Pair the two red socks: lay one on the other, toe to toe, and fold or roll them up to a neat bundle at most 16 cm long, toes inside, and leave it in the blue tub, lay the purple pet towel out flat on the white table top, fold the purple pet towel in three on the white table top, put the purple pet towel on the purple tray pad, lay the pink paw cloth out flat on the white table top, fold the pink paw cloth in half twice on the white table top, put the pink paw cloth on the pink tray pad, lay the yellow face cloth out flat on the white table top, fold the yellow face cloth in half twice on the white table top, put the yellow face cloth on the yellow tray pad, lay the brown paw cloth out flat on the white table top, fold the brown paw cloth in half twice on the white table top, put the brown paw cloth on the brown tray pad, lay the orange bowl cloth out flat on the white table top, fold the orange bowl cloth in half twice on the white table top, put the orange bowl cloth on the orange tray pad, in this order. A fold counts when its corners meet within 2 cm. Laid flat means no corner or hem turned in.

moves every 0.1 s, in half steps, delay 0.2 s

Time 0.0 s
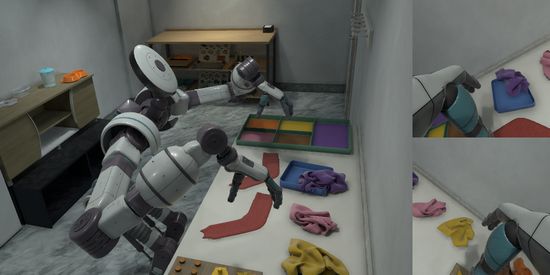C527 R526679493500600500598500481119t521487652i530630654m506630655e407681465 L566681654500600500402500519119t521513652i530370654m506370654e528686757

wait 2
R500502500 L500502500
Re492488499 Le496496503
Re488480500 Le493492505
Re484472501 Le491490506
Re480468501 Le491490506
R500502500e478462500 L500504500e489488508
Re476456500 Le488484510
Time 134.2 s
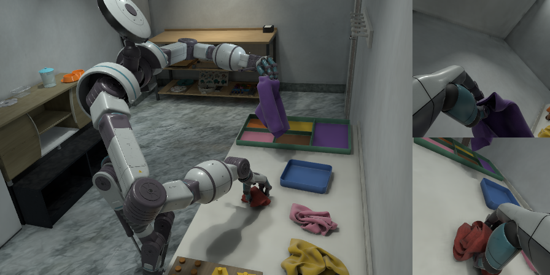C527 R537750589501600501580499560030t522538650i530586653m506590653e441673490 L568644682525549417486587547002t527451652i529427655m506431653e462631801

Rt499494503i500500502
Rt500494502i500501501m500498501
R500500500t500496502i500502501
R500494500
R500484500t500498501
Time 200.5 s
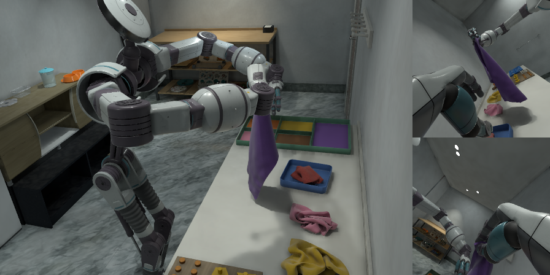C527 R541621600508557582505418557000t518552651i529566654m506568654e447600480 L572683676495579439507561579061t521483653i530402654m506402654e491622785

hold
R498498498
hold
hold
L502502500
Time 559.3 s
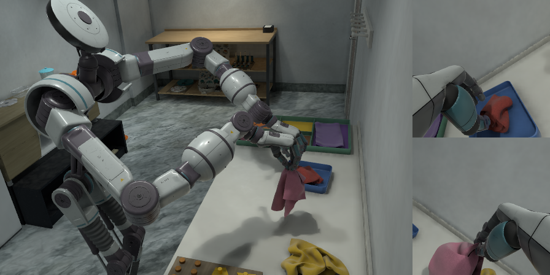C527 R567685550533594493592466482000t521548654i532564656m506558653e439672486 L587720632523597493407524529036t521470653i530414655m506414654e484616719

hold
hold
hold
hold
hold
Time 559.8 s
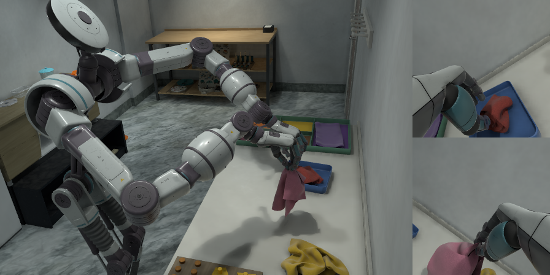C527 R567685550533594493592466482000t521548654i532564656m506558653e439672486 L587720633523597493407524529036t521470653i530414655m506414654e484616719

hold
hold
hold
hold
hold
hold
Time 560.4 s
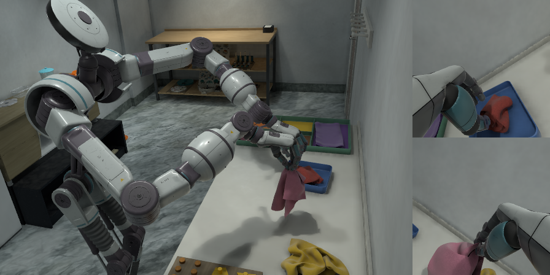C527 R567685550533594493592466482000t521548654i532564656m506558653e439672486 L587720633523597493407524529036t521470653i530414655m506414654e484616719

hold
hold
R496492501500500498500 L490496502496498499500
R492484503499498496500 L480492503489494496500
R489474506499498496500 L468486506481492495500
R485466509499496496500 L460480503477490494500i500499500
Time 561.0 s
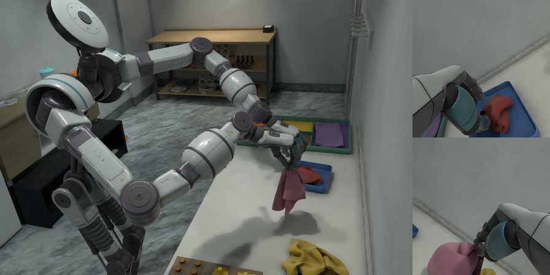C527 R567684550534594493592465482000t521548654i532564656m506558653e438672485 L586720632523597491407525527036t521470653i530414655m506414654e482618723

R483460507499496494500e495486485 L451478500472488491500
R479460508499496494500 L449480497472486491500
R479460508499496494500 L448480495470486491500e456548552
R481458509499496494500 L447476489470486491500t500501500m500499500
R483462507499496494500 L445480487470486491500
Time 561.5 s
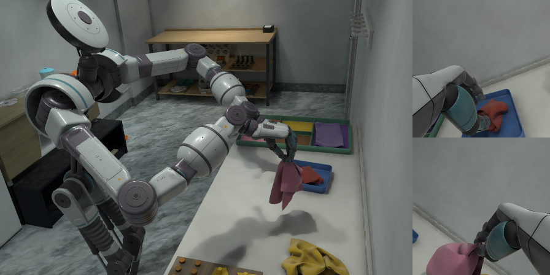C527 R562675552539592494591461486000t521548654i532564656m506558653e437670482 L575714632531591473407535511036t521470653i530413655m506414654e472630738

R481462507499496492500 L447478485470488489500
R479462508499496492500e491486485 L446480483470488489500
R481464507499496494500 L446482479468486491500
R481460505501496494500 L447482477470486491500e477536510
R481466505501496496500 L445486475470488491500
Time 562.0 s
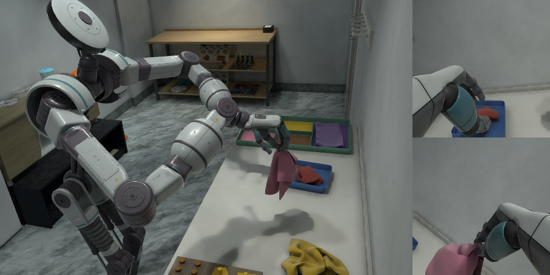C527 R558664555545589494588454490000t521548654i532564656m506558653e436667479 L561708627543578455410543489038t521471653i530413655m506413654e462641745

R481464505499496494500 L446482469472488491500
R481466507499496494500 L443488465472488491500t501501500i500499500e497540492
R481464509499496494500 L442486459472488491500
R483464507499496496500 L441486455472488491500
R483464507499496496500 L441484451472486491500
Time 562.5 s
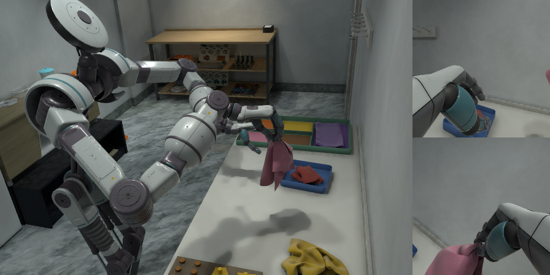C527 R553655556550586496586450493000t521548654i532564655m506558653e435665477 L547703619555561442416544467038t521471653i530413655m506413654e459651745

R481466505501496496500 L440486448472486493500m500499500e515556459
R479466506501494494500 L439488442472486493500
R481466505499496494500e494486489 L440486435472488491500e520564440
R483470507499496496500 L444488435474488490500
R485472507499496496500 L449488440476488492500
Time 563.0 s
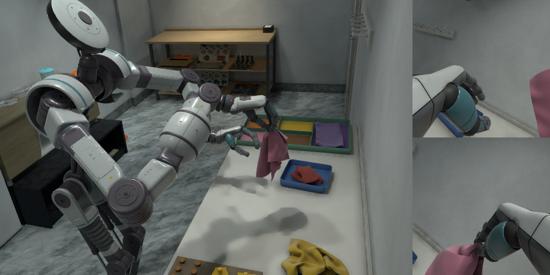C527 R548645558554584498584446497000t521548654i532564655m506558653e434662474 L532697606566541437425539447039t522472653i530412655m505412654e463666734

R487480506 L457496451481490495500
R489482504501498496500 L469494461487494494500
R494488503 L484496478
L495500493498498498500
L500500500498500500500
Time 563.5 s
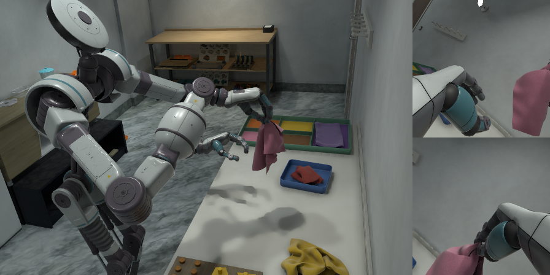C527 R544639560557582499582443498000t521548654i532564655m506558653e434661473 L521694593573527437431534436040t522472653i530412655m505412654e464679722

L500502500
hold
hold
hold
hold
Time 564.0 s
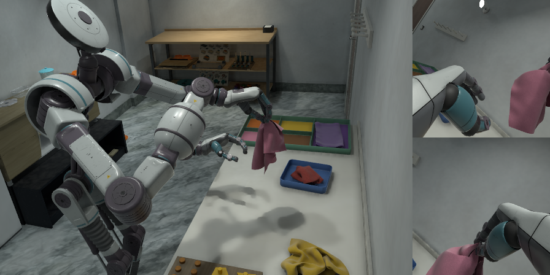C527 R544639560557582499582443498000t521548654i532564655m506558653e434661473 L521694593573526436431533435040t522472653i530412655m505412654e464679721

hold
hold
hold
hold
hold
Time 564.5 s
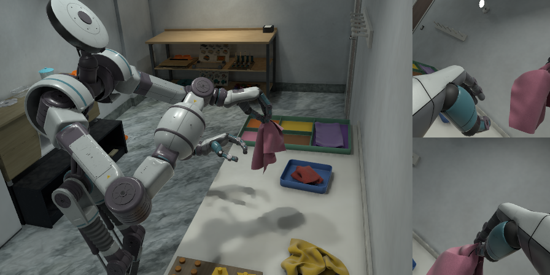C527 R544639560557582499582443498000t521548654i532564655m506558653e434661473 L521694593573526436431533435040t522472653i530412655m505412654e464679721

hold
hold
hold
hold
hold
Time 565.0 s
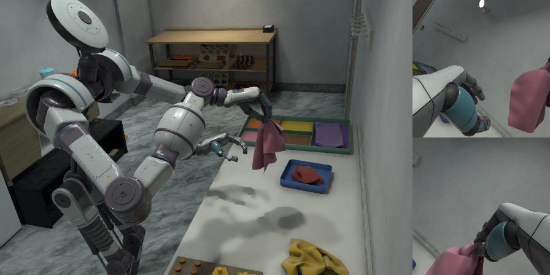C527 R544639560557582499582443498000t521548654i532564655m506558653e434661473 L521694593573526436431533435040t522472653i530412655m505412654e464679721

hold
hold
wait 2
L504500499496504501500t500501500e489506508
L508502497494510503500i500499500m500499500e481508520
L511502496490518504500e473506529
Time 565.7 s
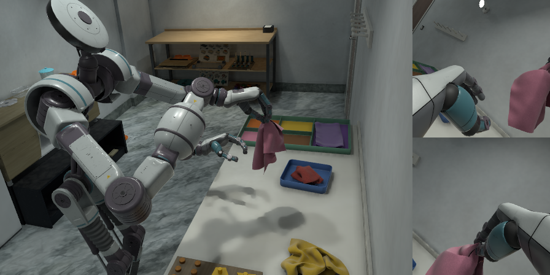C527 R544639560557582499582443498000t521548654i532564655m506558653e434661473 L521694593572526436431533435040t522472653i530412655m505412654e464679721

L515500495487522504500e468506536
L520500497485526505500e464504539
L519500495485528505500t500501500e464504539
L521500494483530505500e465504534
L519500493483530505500i500499500m500499500e466510528
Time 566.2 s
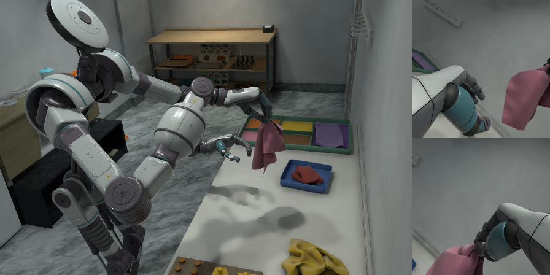C527 R544639560557582499582443498000t521548654i532564655m506558653e433661473 L525694590557520420418522448041t522473653i530411655m505411654e456681730

L519500493483530505500e457524522
L521500492483530505500t500501500e445548510
L521500492483530507500e437564499
L519504493483528507500e439568488
L521500494483528505500e450562478
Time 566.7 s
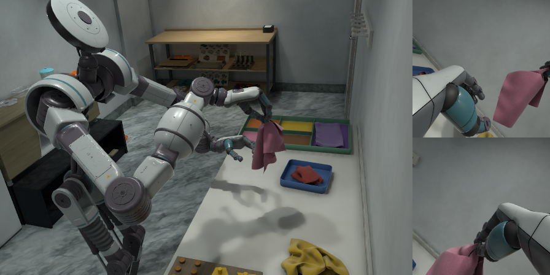C527 R544639560557582499582443498000t521548654i532564655m506558653e433660473 L529694587535510407406512467043t521474653i530410655m505410654e447687734

L523500494483528505500t500501500i500499500m500499500
L523504492483528505500
L523502490483528505500
L521504490485526507500
L519500493485522505500t500501500
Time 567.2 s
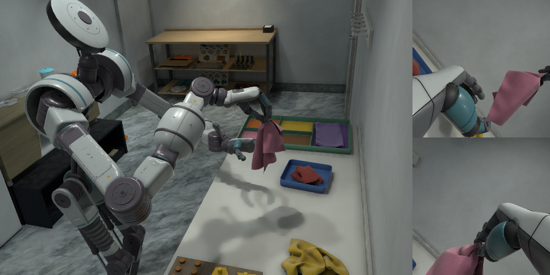C527 R544639560557582499582443498000t521548654i532564655m506558653e434661473 L534694584506496400400503494045t521475653i530409655m505409654e435704726

L515500493489518504500e505516471
L509502494492514503500
L508496497494508501500
hold
hold
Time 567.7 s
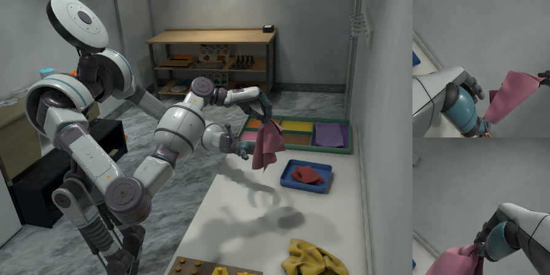C527 R544639560557582499582443498000t521548654i532564655m506558653e434660473 L537693583491486401400500509046t521475653i530409655m505409654e436708719

hold
hold
hold
hold
hold
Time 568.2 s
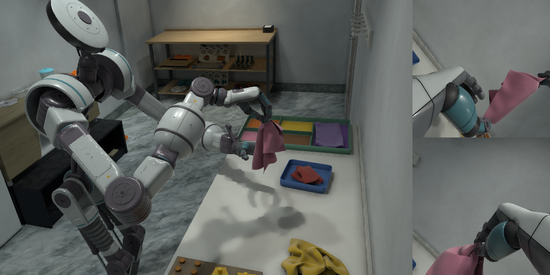C527 R544639560557582499582443498000t521548654i532564655m506558653e434661473 L537694583491486401400500509046t521475653i530409655m505409654e436708719

hold
L501498494e511492502
L502498486t500499500
L504498475
L502500467i500501500
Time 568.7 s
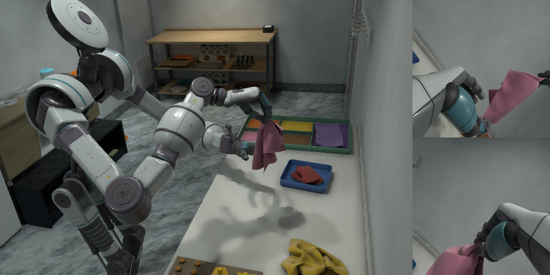C527 R544639560557582499582443498000t521548654i532564655m506558653e434661473 L537693582491486401400500509046t521475653i530409655m505409654e438707719

L502494463m500501500e522496484
L497494462t500499500i500502500m500502500
L493496463t500497500i500502500m500501500
L492496467t501493499i500505499m500502499
L492496475t500499500i500501500m500501500
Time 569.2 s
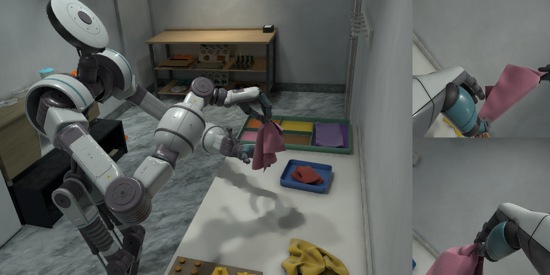C527 R544639560557582499582443498000t521548654i532564655m506558653e434661473 L537693572491486401400500509043t521474653i530411655m505410654e442707714

L495496483
L496498490
L499500496
hold
hold
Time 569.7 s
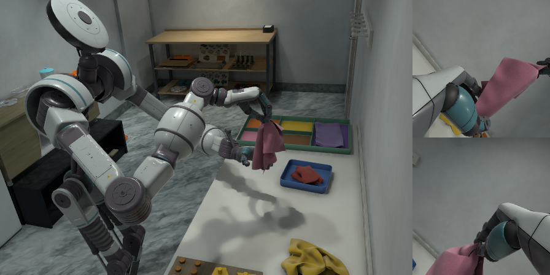C527 R544639560557582499582443498000t521548654i532564655m506558653e434661473 L536692568491486401400500509040t521472653i530412655m505411654e443708711

Lt500499500i500502500m500502500
Lt500499500i500501500m500501500
Lt500493499i500505499m500502499
Lt500499500i500502500m500501500
Li500501500m501500500
Lt501491498i500506498m500504499
Lt500500501i500501500m500501500
Lt500498500i500501500
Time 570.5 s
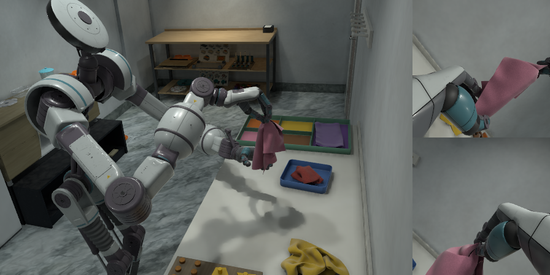C527 R544639560557582499582443498000t521548654i532564655m506558653e434661473 L536692568491486401400500509035t521470653i530415655m506413654e443708711

Lt500493499i500505500m500502500
Lt500499500i500501500m500502500
Lt500499501i500501501m500504501
Lt500502501i500499501m500499501
Lt501490497i500507498m500502499
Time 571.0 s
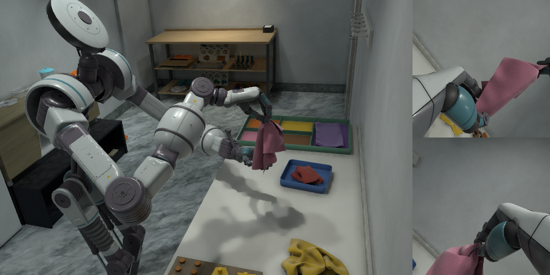C527 R544639560557582499582443498000t521548654i532564655m506558653e434661473 L536692568491486401400500509024t522463652i530421654m506417654e443708711

Lt499500500i500501500m500502500
Lt499500500i500501500m500502500
Lt499501501i500500501m500504500
Lt500502500i500499500m500502500
Lt501494499i500504499m500502499
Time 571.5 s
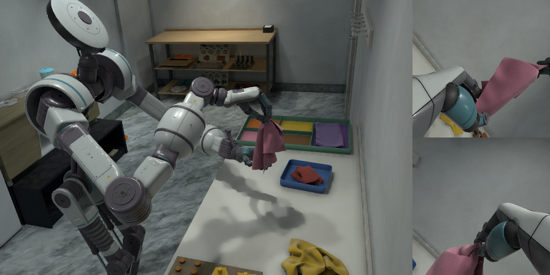C527 R544639560557582499582443498000t521548654i532564655m506558653e434661473 L536692568491486401400500509021t521462653i530422654m506420654e443708711

Lt500501500i500501500m500501500
Lt500499500
Lt501490497i500506498m500504499
Lt502479493i499513495m500507497
Lt502477492i499514495m500508497
Lt499510503i500493502m500497501
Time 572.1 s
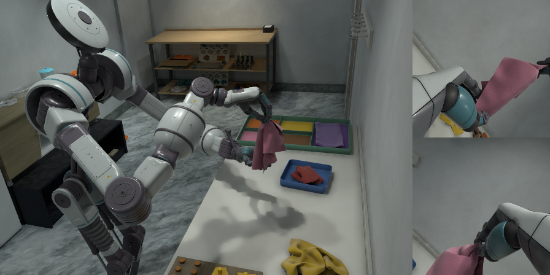C527 R544639560557582499582443498000t521548654i532564655m506558653e434661473 L536692568491486401400500509010t522455651i530427653m506424653e443708711

Lt500506503i500496502m500497502
Lt501500501i500501500m500499501
Lt501490497i500507498m500504499
Lt502480493i500514496m500508498
Lt502479491i500514495m501508497
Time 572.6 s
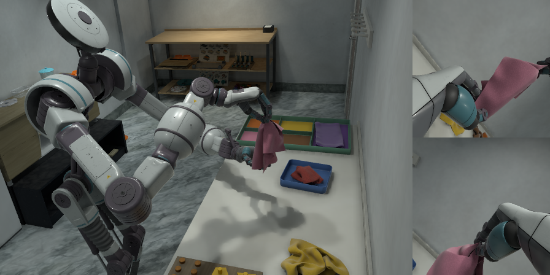C527 R544639560557582499582443498000t521548654i532564655m506558653e434661473 L536692568491486401400500509004t522452651i529429653m506426653e443708711

Li500514495
Lt503481492i499516494m500504499
Lm500504499
Lt503480492m500505499
Li500517493
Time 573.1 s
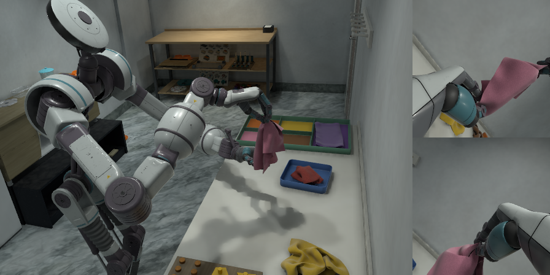C527 R544639560557582499582443498000t521548654i532564655m506558653e434661473 L536692568491486401400500509000t522446650i529431653m506433651e443708711

Lt503479491m500505498
Li500518493m500506498
Lt503479491
hold
Lt503478490i499519492
Lm501505498
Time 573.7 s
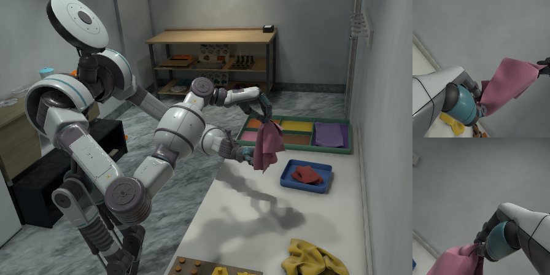C527 R544639560557582499582443498000t521548654i532564655m506558653e434661473 L536692568491486401400500509000t522446650i530431654m506434652e443708711

hold
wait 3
R497500496 L501496508506498497500
R495500493 L503492516513498494500
R492498491500500502500 L504486526518498489500
R490498488 L504484532522496486500
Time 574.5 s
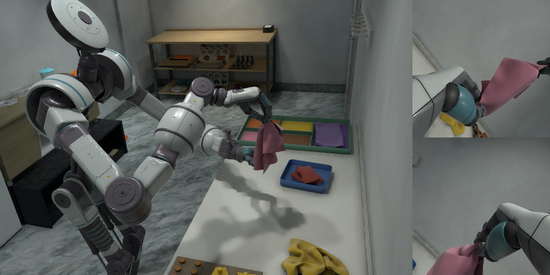C527 R544639559557582499582443498000t521548654i532564655m506558653e433661473 L536692569492489401400501508000t521446650i528431654m506435652e445705715

R489498486498500502500 L504482534526496483500
R487498484 L506478535529496483500e537412561
R487498486500500502500 L506478535531496482500
R487500486 L504478536529496483500
R487500486500500502500 L504478534529496483500
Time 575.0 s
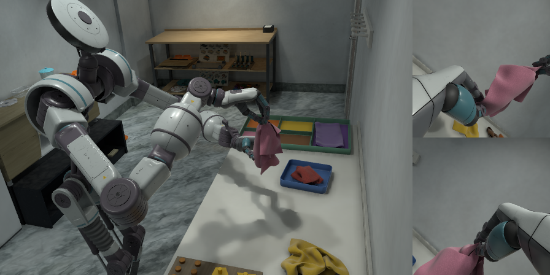C527 R541639556556583499583444499000t521548654i532564655m506558653e430659470 L537688577496511401401513506000t521446650i528431654m506435652e453685729

R487498486 L504476534529496483500
R488498490500500502500 L504472532531496482500e534386541
R486502490 L504474532531496482500t504478490
R488502490500500502500 L504470532529496483500
R488506490 L501472530530496485500
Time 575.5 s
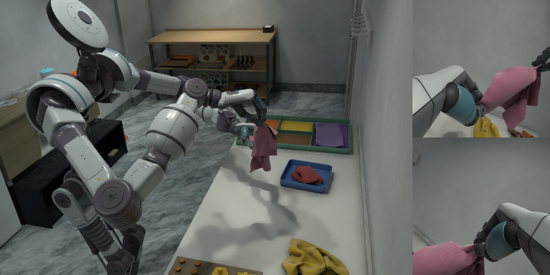C527 R538639553555584499584445499000t521548654i532564655m506558653e427659467 L539683586504537407404527507000t521446650i528431654m506435652e460660740

R489510494498500502500 L501470528531496482500
R487514494 L503468528531496482500e513406516
R487516494500500502500 L501468526529496483500
R488516492500500502500 L501466526529496483500
R488516492501500504500 L498468521532496484500t504478490
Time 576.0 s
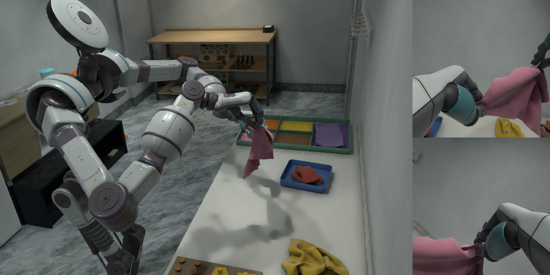C527 R535641551554584499584446499000t521548654i532564655m506558653e423660465 L540676595516559421409540511000t521446650i528431654m506435652e463638745

R489516494 L497464519532496484500
R487516496 L499466516529496483500e506436501
R487518498500500502500e488500492 L497468515529496483500
R489516498 L498466513531494482500
R491516497498500502500 L496462513532494484500
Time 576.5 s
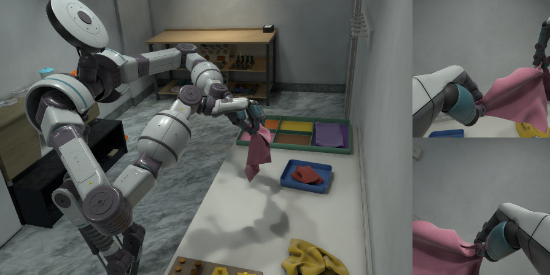C527 R531646549552585499585448498000t521548654i532564655m506558653e420661463 L540668601529574439415550519000t521446650i528431654m506434652e464622746

R489522498 L496464511530496485500
R489522498 L497464509529496483500m500506497
R489522498500500502500 L497466505529496483500
R492520499 L496466501526496485500
R494514499500500502500 L498472500520496488500e511464484
